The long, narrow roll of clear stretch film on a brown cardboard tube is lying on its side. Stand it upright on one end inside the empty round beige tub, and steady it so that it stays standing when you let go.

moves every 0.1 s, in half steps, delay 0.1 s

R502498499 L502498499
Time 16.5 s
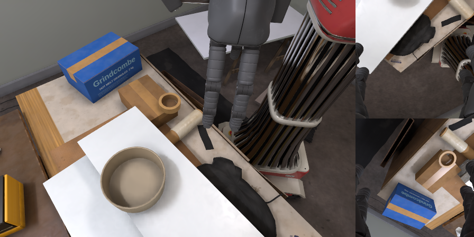C554 R522572431501600500485500401126t518426647i518574647m482574647r482426647e557538502 L521558317500600501516499599126t518574647i518426647m482426647r482574647e598497293

L504506505506494498500t500496500i500504500m500504500r500496500
L506520513514482498500t500493500i500508500m500508500r500492500
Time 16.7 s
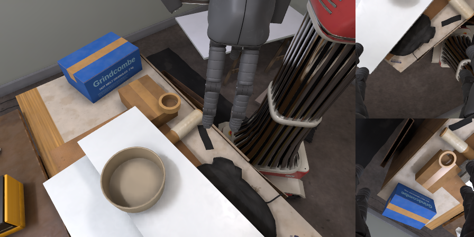C554 R522573431501600500485500401126t518426647i518574647m482574647r482426647e557539502 L521559318500600502515498599126t518574647i518426647m482426647r482574647e598497293

L506534521524470495500t500490500i500510500m500510500r500490500
L506544527531460493500t500489500i500510500m500510500r500490500
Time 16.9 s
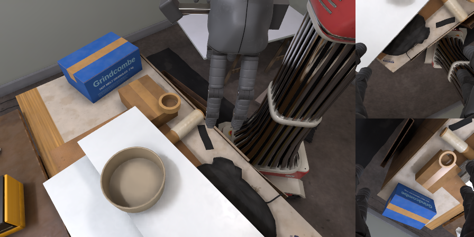C554 R522573431501600500485500401126t518426647i518574647m482574647r482426647e557539502 L521562320501600508507492599121t518569647i518432647m482432647r482568647e598499292

L507550531535452492500t500491500i500510500m500510500r500490500
L507552533538446493500t500493500i500511500m500511500r500489500
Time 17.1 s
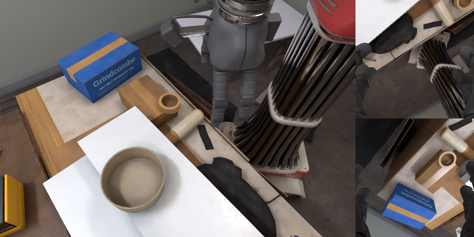C554 R522573431501600500485500401126t518426647i518574647m482574647r482426647e557539502 L522567323502598521490480597108t518562647i518438647m482438647r482562647e598503290

L505546532535446492500t500495500i500511500m500511500r500489500
L504538528533452493500t500495500i500511500m500511500r500489500
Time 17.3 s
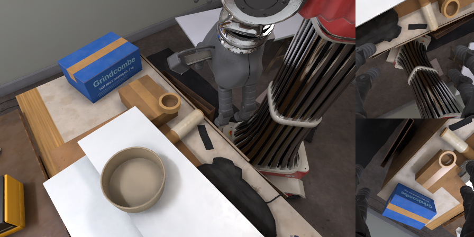C554 R522573431501600500485500401126t518426647i518574647m482574647r482426647e557539502 L522573328499594534470467589097t518557647i518444647m482444647r482556647e601510287

L503532524529456494500t500494500i500504500m500504500r500496500e525612476
L501524518523464493500t500493500i500504500m500504500r500496500e519644486
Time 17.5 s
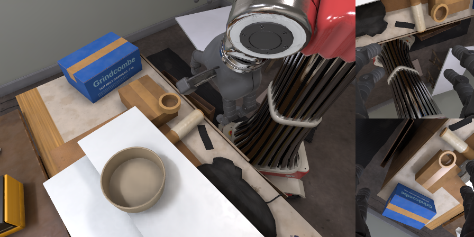C554 R522573431501600500485500401126t518426647i518574647m482574647r482426647e557539502 L522577331494589545453458578088t518554647i518451647m482451647r482549647e603518284

R502496499 L501516512515472496500t500492500i500504500m500504500r500496500e510638499
L501512512513476496500t500499500i500507500m500507500r500493500
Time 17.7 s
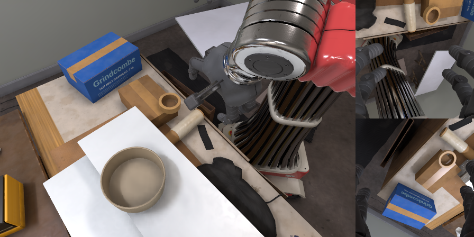C554 R522573431501600500485500401126t518426647i518574647m482574647r482426647e557539502 L522580333490586551443453568082t518550647i518452647m482452647r482548647e605534283

L503510510513478496500t500489499i500524497m500524497r500476497
L505512509513478496500t500501500i500501500m500501500r500499500
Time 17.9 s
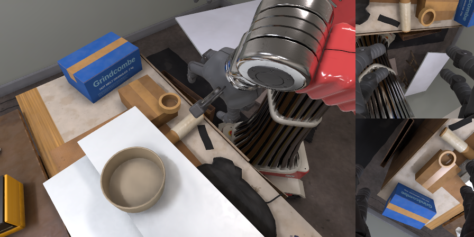C554 R522572431501600500485500401126t518426647i518574647m482574647r482426647e557538502 L522581335487583554437451560076t518548647i518456647m482456647r482544647e606546283

L503518512519466493500t500498500
L503528518528450490500
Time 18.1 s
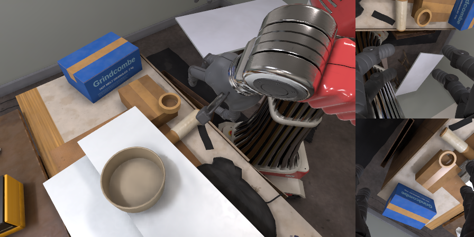C554 R522573431501600500485500401126t518426647i518574647m482574647r482426647e557538502 L522583336483580557430449550064t518544647i518464646m482464646r482536646e608552284

L502530520534442488500i500494500m500494500r500506500
L501526518534440488500
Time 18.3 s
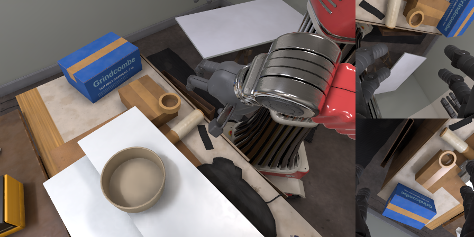C554 R522573431501600500485500401126t518426647i518574647m482574647r482426647e557538502 L522587338474574562420448529072t518545647i518457647m482457647r482543647e613561286

L499526519534440488500
L497526519534440486500
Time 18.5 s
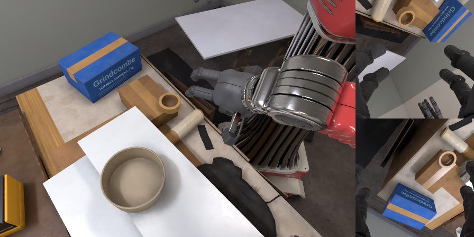C554 R522573431501600500485500401126t518426647i518574647m482574647r482426647e557538502 L521589341462567564414449502073t518545647i518455647m482455647r482545647e618570289

L498524521533442484500
L498524523535442484500
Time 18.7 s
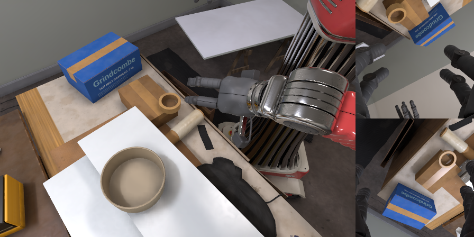C554 R522573431501600500485500401126t518426647i518574647m482574647r482426647e557538502 L520592343451562562414456476074t518545647i518455647m482455647r482545647e624577292

L499528527534442482500
L498530530533444478500
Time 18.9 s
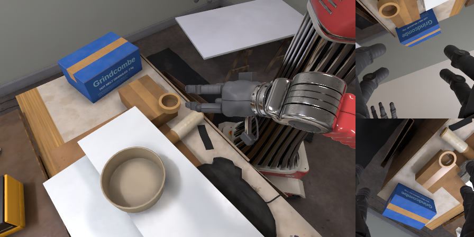C554 R522573431501600500485500401126t518426647i518574647m482574647r482426647e557538502 L519595345442557558419466452074t518545647i518455647m482455647r482545647e629583295

L494532531534444474500e519546536
L492536531534444472500
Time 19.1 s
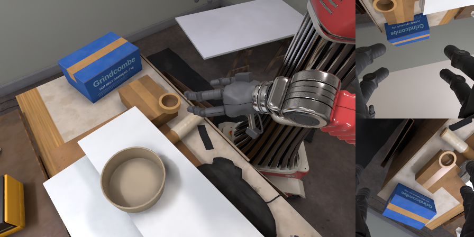C554 R522572431501600500485500401126t518426647i518574647m482574647r482426647e557538502 L519599348435556552429480433074t518545647i518455647m482455647r482545647e633587298

L489542534532446466500
L487548535531448462500
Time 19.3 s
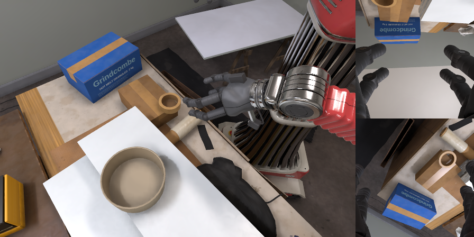C554 R522573431501600500485500401126t518426647i518574647m482574647r482426647e557538502 L517603352431557545443496418074t518545647i518455647m482455647r482545647e634592303

L485552533528450459500e457538537
L481558535524454454500e441534535
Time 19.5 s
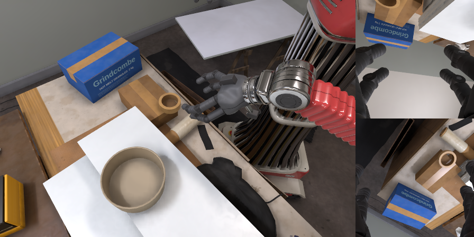C554 R522573431501600500485500401126t518426647i518574647m482574647r482426647e557538502 L515609355432562539460514409074t518545647i518455647m482455647r482545647e631598308

L478562533519454451500
L479560529514454448500
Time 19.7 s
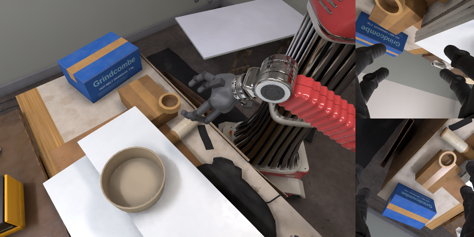C554 R522573431501600500485500401126t518426647i518574647m482574647r482426647e557539502 L512617359438571533480527406074t518545647i518455647m482455647r482545647e625602312

L480560526512454447500
L481558522508456448500
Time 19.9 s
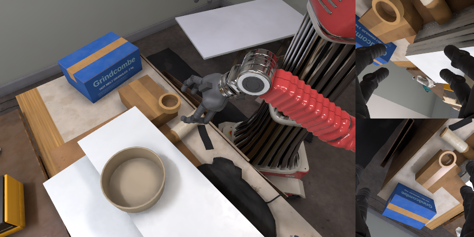C554 R522572431501600500485500401126t518426647i518574647m482574647r482426647e557539502 L510624361448581527504534406074t518545647i518455647m482455647r482545647e616606318

L480554518504454449500
L477552513501452452500
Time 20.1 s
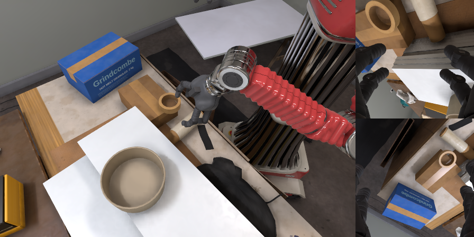C554 R522573431501600500485500401126t518426647i518574647m482574647r482426647e557539502 L508632363461589522526533409074t518545647i518455647m482455647r482545647e607608325

L474550510498452457500
L473548508497456461500e427486537
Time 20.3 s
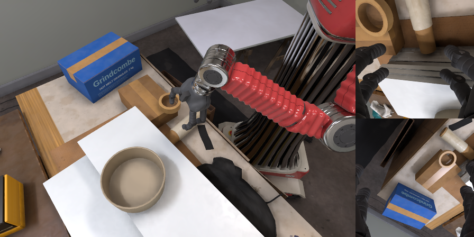C554 R522573431501600500485500401126t518426647i518574647m482574647r482426647e557539502 L505638364474595516548527416074t518545647i518455647m482455647r482545647e599609331

L480548502496466472500e449482517
L489546497496478485500
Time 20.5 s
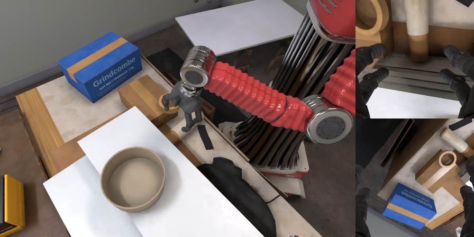C554 R522573431501600500485500401126t518426647i518574647m482574647r482426647e557539502 L503644365485598511563518425074t518545647i518455647m482455647r482545647e591608336

L496530499498488494500
L500508500
